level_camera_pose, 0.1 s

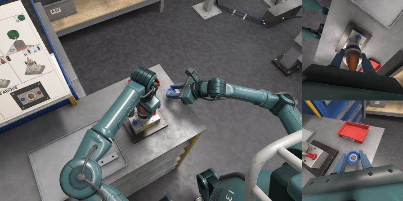R 103 785 471, -70 64 31, 42 1 91, 39. L -12 714 344, 0 100 0, -72 0 69, 51. Base. Camera 845, 2 88 48, 100 -2 0
R526696368430564531542501591039 L497679336500600500428500569051 B500500500

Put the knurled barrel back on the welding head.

R526696368430564531542501591036 L497681336500600500428499569041
